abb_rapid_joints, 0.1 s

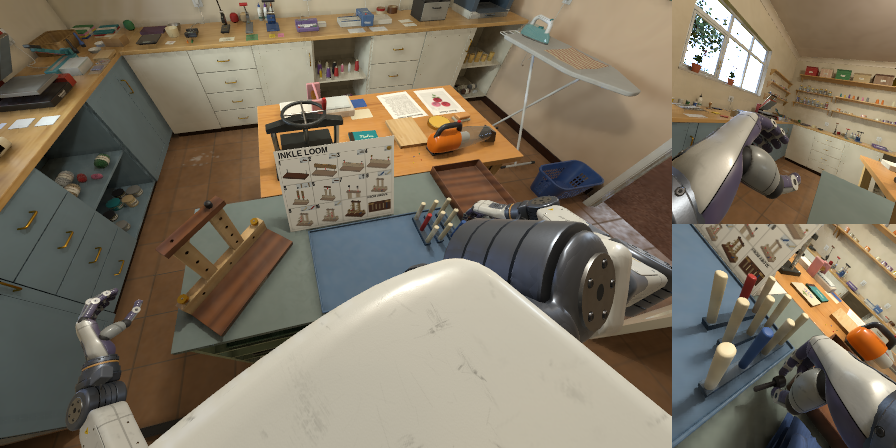R joints 134 129 -145 53 -52 52 92, 184 -720 917, 10 6 -99, 100 0 10, 9, tips 15 30 124, 16 63 125, 7 44 66, -10 42 59, -21 41 53. L joints -1 10 15 78 -56 35 116, 581 290 1006, 68 -67 -31, -70 -46 -55, 46, tips 15 -16 124, 20 -77 125, 4 -77 125, -13 -78 121, -28 -80 109. Torso joints 910. Base. Camera 107 -44 1609, 45 -34 -83, -61 -79 0
T_ROB_R: MoveAbsJ [134.3,128.8,-144.7,53.4,-51.9,52.1,92.4], vmax, fine, tool0;
T_ROB_R: g_MoveTo 8.8;
T_ROB_R: Set_thumb [15.2,30.0,124.3];
T_ROB_R: Set_index [15.6,63.3,125.4];
T_ROB_R: Set_middle [6.5,44.4,65.5];
T_ROB_R: Set_ring [-10.2,41.6,58.7];
T_ROB_R: Set_little [-21.4,40.9,52.5];
T_ROB_L: MoveAbsJ [-1.1,9.6,15.2,78.0,-56.5,35.4,115.9], vmax, fine, tool0;
T_ROB_L: g_MoveTo 46.1;
T_ROB_L: Set_thumb [15.0,-16.2,124.3];
T_ROB_L: Set_index [20.5,-77.1,125.5];
T_ROB_L: Set_middle [3.8,-77.4,125.0];
T_ROB_L: Set_ring [-12.7,-77.7,121.2];
T_ROB_L: Set_little [-27.5,-80.2,108.8];
Set_torso [909.6];
Set_base [0.0,0.0,0.0];

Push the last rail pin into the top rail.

T_ROB_R: MoveAbsJ [130.4,129.3,-139.9,57.7,-54.0,52.5,95.9], vmax, fine, tool0;
T_ROB_R: g_MoveTo 0.0;
T_ROB_R: Set_thumb [15.3,35.5,123.1];
T_ROB_R: Set_index [15.7,56.6,123.5];
T_ROB_R: Set_middle [6.5,44.5,65.8];
T_ROB_R: Set_ring [-10.5,41.9,58.7];
T_ROB_R: Set_little [-20.9,40.9,52.4];
T_ROB_L: MoveAbsJ [-1.2,9.6,15.3,78.0,-56.4,35.4,115.9], vmax, fine, tool0;
T_ROB_L: g_MoveTo 46.3;
T_ROB_L: Set_thumb [14.9,-16.3,124.3];
T_ROB_L: Set_middle [3.8,-77.7,125.2];
T_ROB_L: Set_ring [-12.8,-77.4,121.2];
T_ROB_L: Set_little [-27.8,-79.9,109.6];
Set_base [0.1,0.1,0.0];
